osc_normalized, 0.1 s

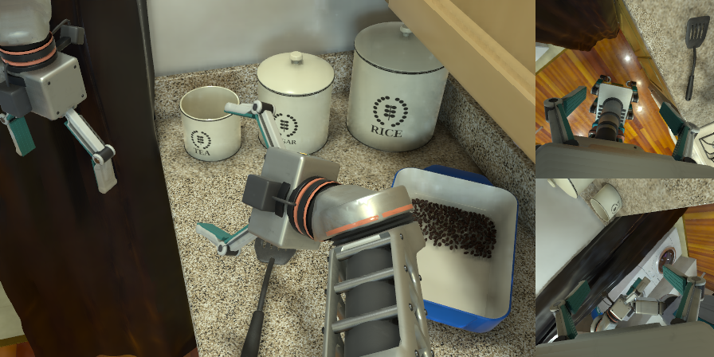R 479 -251 285, 30 89 -34, -62 -8 -78, 144. L 418 -31 233, 0 0 -100, 0 -100 0, 144. Camera 39 -581 766, 64 37 -67, 50 -86 0

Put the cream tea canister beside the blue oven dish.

[0.036, 0.006, 0.003, 0.066, -0.058, 0.024, -1.00, 0.000, 0.000, 0.000, 0.000, 0.000, 0.000, -1.00]
